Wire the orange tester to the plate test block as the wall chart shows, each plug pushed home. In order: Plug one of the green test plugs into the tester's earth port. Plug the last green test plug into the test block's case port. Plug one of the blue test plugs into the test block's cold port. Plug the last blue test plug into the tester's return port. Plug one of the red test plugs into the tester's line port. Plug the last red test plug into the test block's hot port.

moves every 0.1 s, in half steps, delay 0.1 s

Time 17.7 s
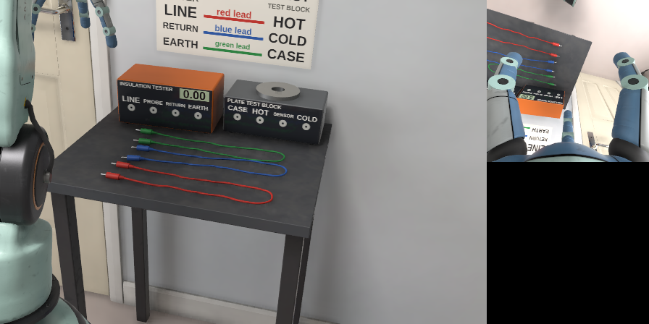C528 R428568495500600500411500547142t500418647i571541647m429541647e438490410

hold
R500504500
R500512500e500510500
R500522500e500524500
R500532500e503534501
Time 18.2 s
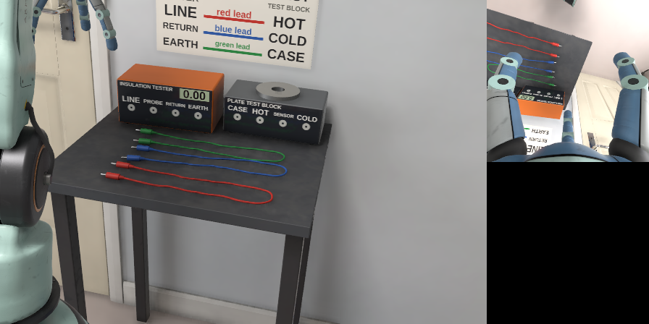C528 R428571495500600500411500547142t500418647i571541647m429541647e438491410

R500540500e503538501
R500550500e502540503
R500552500e502540503
R500546500e504540502
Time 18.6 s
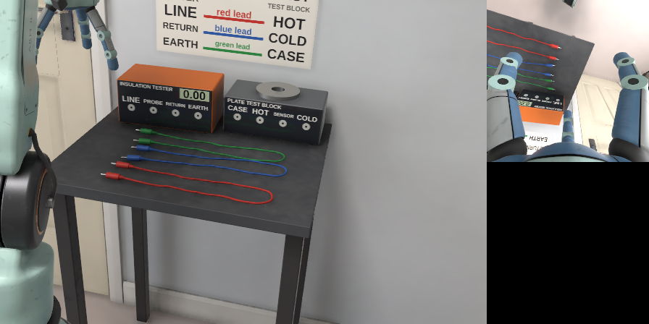C528 R428580495500600500411500546142t500418647i571541647m429541647e438499410

R501540502e504540502
R501538502e504540502
R500540500e506542501
R500540500e506544501
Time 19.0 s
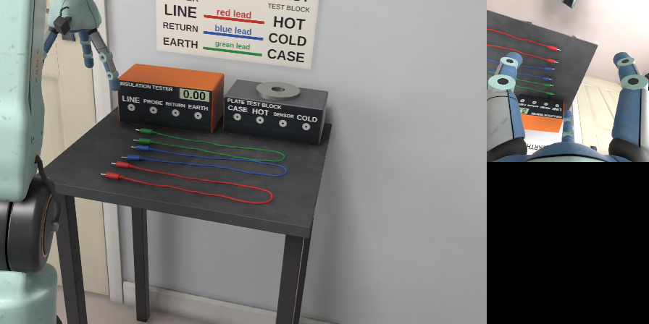C528 R428590495500600500411500547142t500418647i571541647m429541647e439508411

R501542502e507544503
R501540502e507542503
R500540500e508542502
R500540500e508544502
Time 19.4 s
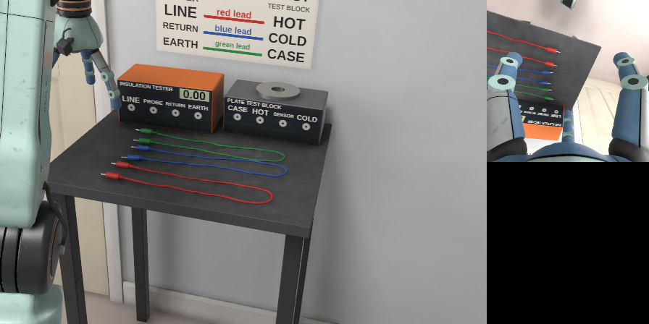C528 R428599495500600500411500546142t500418647i571541647m429541647e441517411

R500540500e508544502
R500538500e510544501
R500538500e510542501
R499538498e508540502
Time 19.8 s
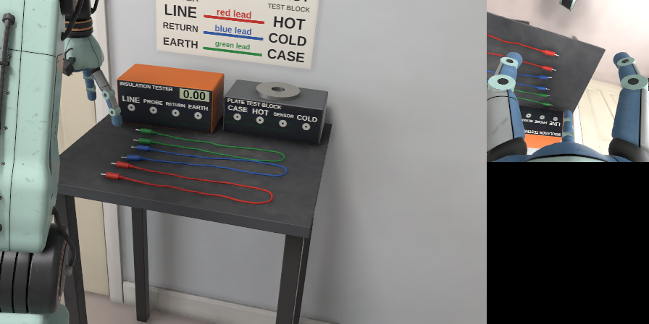C528 R428608495500600500411500546142t500418647i571541647m429541647e443527411

R499536498e507538500
R499536498e507536500
R499532498e504534499
R499524498e504528499
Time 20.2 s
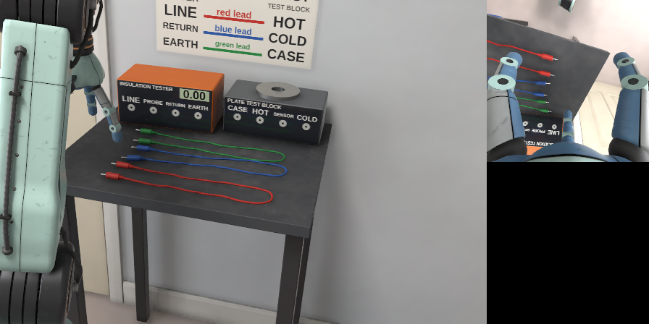C528 R428616495500600500411500547142t500418647i571541647m429541647e444535411

R500514500e500514500
R500506500
hold
R500502500
hold
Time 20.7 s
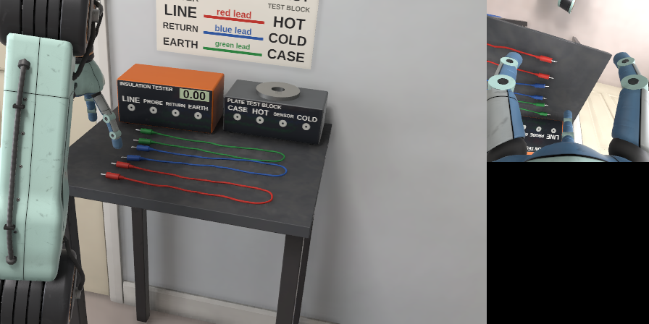C528 R428618495500600500411500546142t500418647i571541647m429541647e445539411

hold
Rt500500499i497498500m503498500
Rt500515504i484491505m516491505
Rt500523507i480489506m520489506
Rt500524506i480489505m520489505
Rt500517502i480489502m520489502
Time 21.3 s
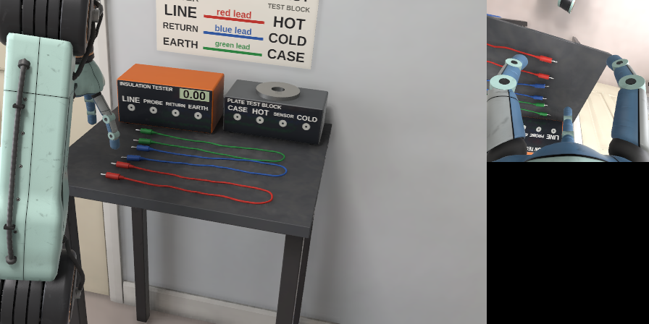C528 R428618495500600500411500546122t500430650i560534650m440534650e445539411

Ri480488501m520488501
Rt500507499i480488499m520488499
Rt500508499i481489498m517490498
Rt500511498i481489496m512493497
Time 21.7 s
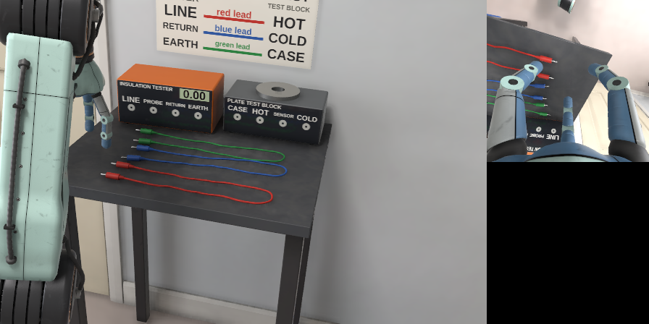C528 R428618495500600500411500546075t500447652i536521653m464521653e445539411

Rt500512497i481489495m508495497
Rt500511496i482489493m506496497
Rt500509496i482490491m505497496
R502500503500502500500i483490490
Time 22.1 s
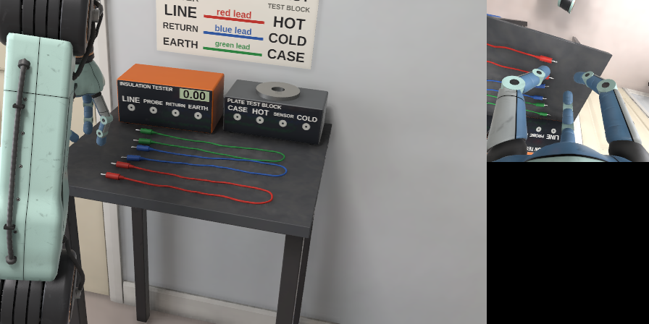C528 R428618495500600500411500546039t500461649i514508648m477513649e445539411

R510504519497510502500t500502499i484491489
R520508542494522506500i485491488
R531512566490542514500i486492486
R538516580487560520500i488493487
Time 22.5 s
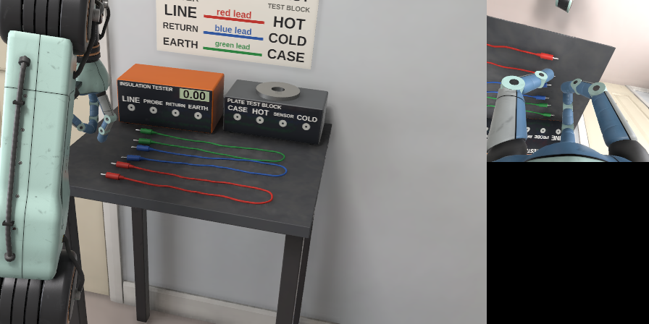C528 R430619499498600498416499554026t500466647i495497635m480511646e444540416

R542518582489568524500i492495489
R541516576492572524500i495497491
R539516570496570527500i497499493
R537518571501570528500i498499493
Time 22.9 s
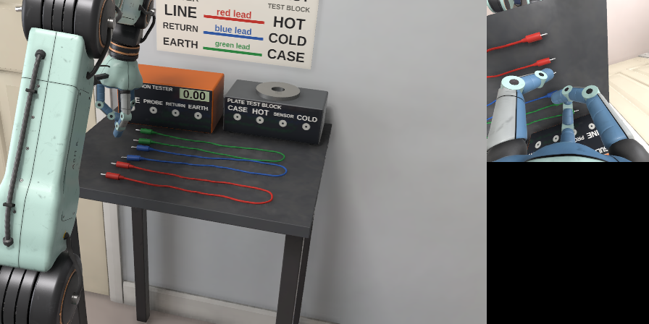C528 R438622516478597494452494588035t500466647i483490621m480511646e446547434

R537520571505570526500i499499494
R538522573508570526500i499499494
R538526580511566524500t500502499i500500494
R538534583513562520500t500503498i500500493
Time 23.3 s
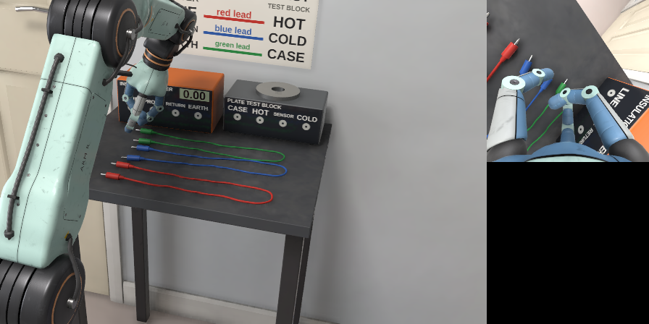C528 R446627533460591512505489599037t500466647i481489614m480511646e451552442

R530538567512542514500t500504497i500500493
R521538546507520507500t500504497i500500493
R511524524t500504497i500500493
R503508508t500504497i500500493
